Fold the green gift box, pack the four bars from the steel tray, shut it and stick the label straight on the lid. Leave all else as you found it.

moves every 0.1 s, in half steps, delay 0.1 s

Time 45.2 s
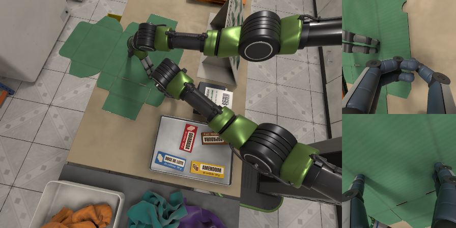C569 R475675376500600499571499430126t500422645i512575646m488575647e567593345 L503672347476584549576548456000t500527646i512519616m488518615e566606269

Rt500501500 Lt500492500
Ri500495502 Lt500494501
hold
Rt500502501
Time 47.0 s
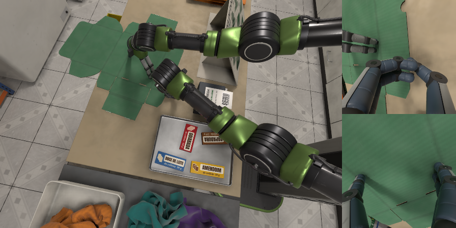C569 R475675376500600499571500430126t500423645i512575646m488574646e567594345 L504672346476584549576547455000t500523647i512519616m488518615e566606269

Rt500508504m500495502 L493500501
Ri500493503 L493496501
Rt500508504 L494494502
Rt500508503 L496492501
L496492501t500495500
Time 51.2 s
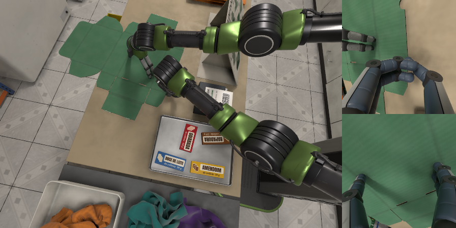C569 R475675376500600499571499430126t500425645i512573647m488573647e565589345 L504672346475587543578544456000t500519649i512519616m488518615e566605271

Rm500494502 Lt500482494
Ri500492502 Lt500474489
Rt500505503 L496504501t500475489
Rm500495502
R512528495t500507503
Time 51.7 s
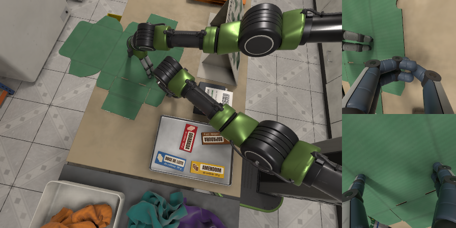C569 R474675376500600499571499430126t500423645i512572647m488572647e565589345 L505673345476587542578543455000t500513646i512517616m488517615e566605271

hold
Ri500494503m500497502 Li500501500
Rt500508503
Ri500495502
Ri500495502m500497501
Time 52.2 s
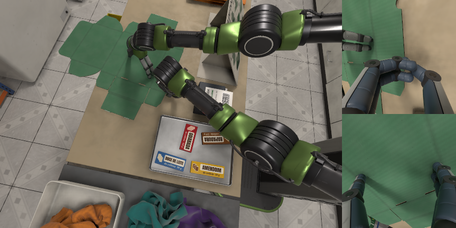C569 R474675376500600499571499429126t500424645i512573647m488572648e565589345 L505673345476587542578543455000t500512646i512517616m488517615e566605271

Rm500498501
Rt500508503
Ri500496502
hold
Rt500508503m500498500 L491490502
Ri500496501e505514496 L490486504
Rm500499500 L490486504
Ri500496501
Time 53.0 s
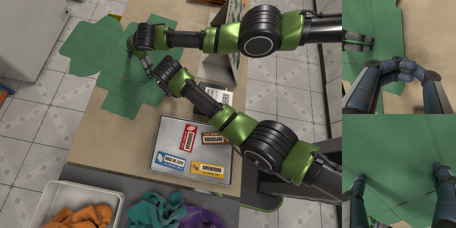C569 R474675376500600499571499430126t500424645i512573647m488573647e565590345 L505672345476587542578543455000t500512646i512517616m488517615e566605271

hold
Ri500497501
Rt500509504
hold
Rm500500501 L490492504
L490490504
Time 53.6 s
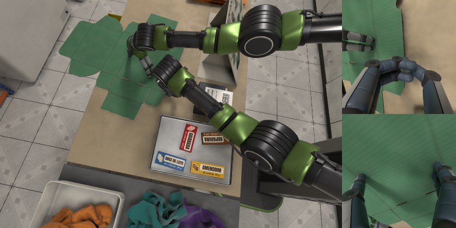C569 R474675376499600499571500430126t500425646i512573646m488574647e565589345 L505672345476587542578543455000t500512646i512517616m488517615e566605271

Ri500497502 L490490504
Rm500499500
Rt500508503
hold
hold
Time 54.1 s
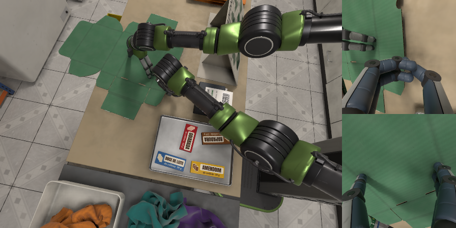C569 R474675376499600499571500430126t500425646i512574647m488574647e565590345 L504671345476587542578543455000t500512646i512517616m488517615e566605271

Rt500508502 L490492504
Ri500497501 L490488504
hold
hold
hold
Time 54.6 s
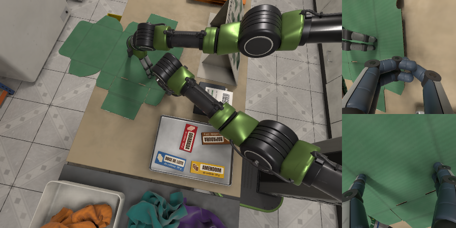C569 R474675376500600499571499430126t500425645i512574647m488574647e565589345 L504670345476587542578543455000t500513646i512517616m488517615e566605271

L490490504
L490486504
L490486504
Rt500508504
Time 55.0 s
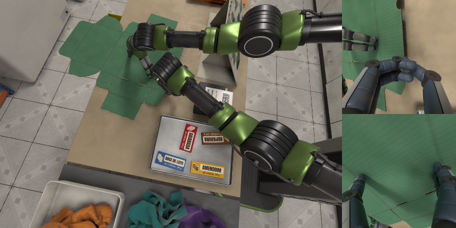C569 R474675376500600499571499430126t500425645i512574647m488574647e565589345 L504669345476587542578543455000t500512646i512517616m488517615e566605271

hold
hold
hold
L490494504
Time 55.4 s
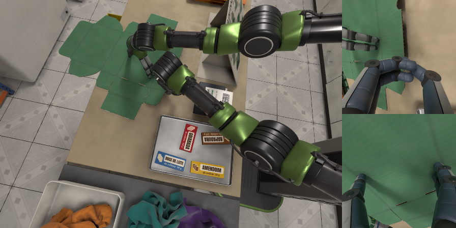C569 R474675376499600499571500430126t500425646i512574647m488574647e565590345 L504668346476587542578543455000t500512646i512517616m488517615e566605271

L487488503
L485484505
L483480504
L483480504
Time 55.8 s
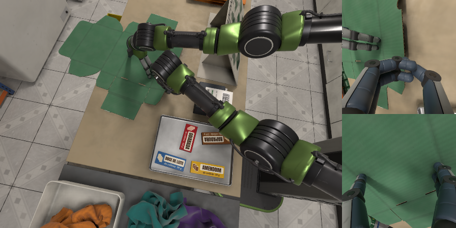C569 R474675376499600499571500430126t500425646i512574647m488574647e565590345 L504667346476587542578543455000t500512646i512517616m488517615e566604271

Rt500508502 L480480504
hold
L486492502
Ri500498501
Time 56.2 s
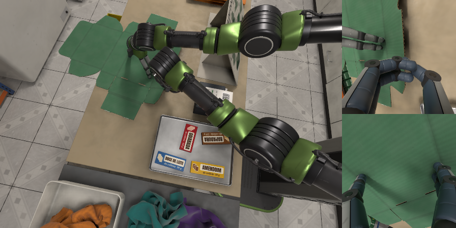C569 R474675376500600499571500429126t500425645i512573647m488573647e565590345 L502664346476587542578543455000t500512646i512517616m488517615e565602272

Rt500508503
Ri500499500
L487498500
Rt500508504m500501500 L484494503
L481488506
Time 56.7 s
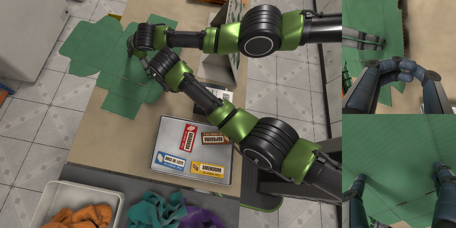C569 R474675376500600499571499429126t500425645i512573646m488573647e565589345 L502664346476587542578543455000t500512646i512517616m488517615e565602272

L477484507
L472482508
L471484509
Ri500500501 L474488509
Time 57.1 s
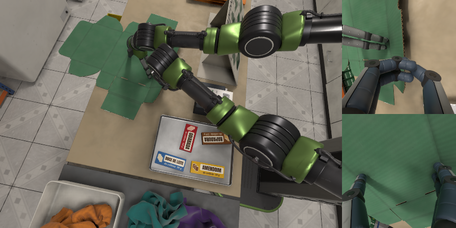C569 R474675376499600499571500429126t500425646i512573646m488574647e565590345 L500661347476587542578543455000t500511645i512517615m488517615e563598273

Rt500508503 L480494507
Rm500501499
hold
hold
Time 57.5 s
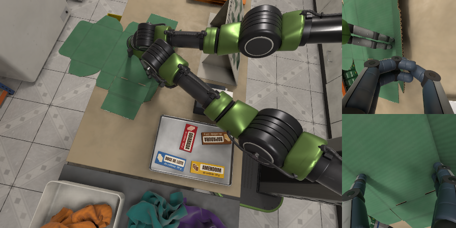C569 R474675376499600499571500430126t500425646i512574647m488574647e565590345 L498658348476587542578543455000t500509644i512516615m488516615e561594274

Lt500499498
Rt500507502m500501500 Lt500515501
Lt500516501
Lt500516500
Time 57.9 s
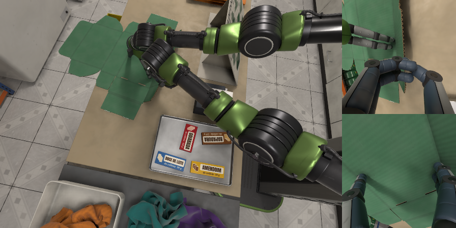C569 R474675376499600499571500430126t500425646i512574647m488574646e565590345 L498658348476587543578544455000t500515645i512518615m488518614e561594274

Ri500499500 Lt500517499
L502500499t500519499
Rt500505502i500497501 Lt500516500
Rm500498501 Lt500508501
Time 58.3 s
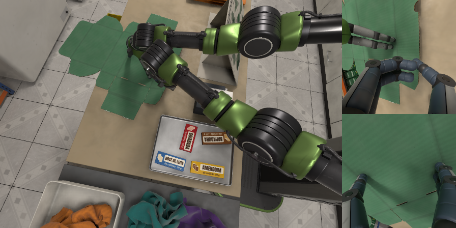C569 R474675376499600500571500430126t500427646i512576646m488576646e566590345 L497659348475587543578544456003t500538645i512518616m488518615e561594274

Rt500504502
Ri500496501m500497501
Ri500496502
Rt500504502i500496502
Ri500496502m500497502
Ri500496502
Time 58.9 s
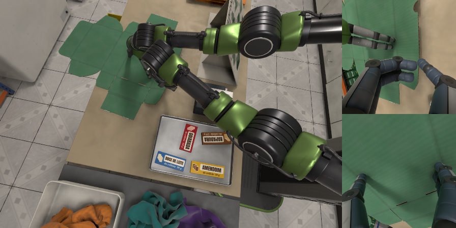C569 R474675376499600500571500430126t500426646i512575646m488575646e566590345 L497659348475587543578545456011t500546646i512518616m488518615e561594274

hold
Ri500495502
Rt500504501m500497501 L498502501
hold
Rt500503501
hold
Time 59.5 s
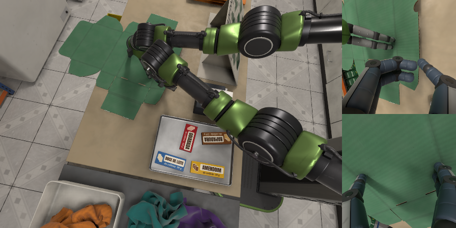C569 R474675376500600499571500430126t500425645i512574646m488574647e566590345 L497659348475587543578544456011t500546646i512518616m488518615e560593274

Rm500496501
Rt500504502i500495502
L503504497503498500500
L513510497505496503500
Rm500497502 L522518494507492505500
L526522493508492506500
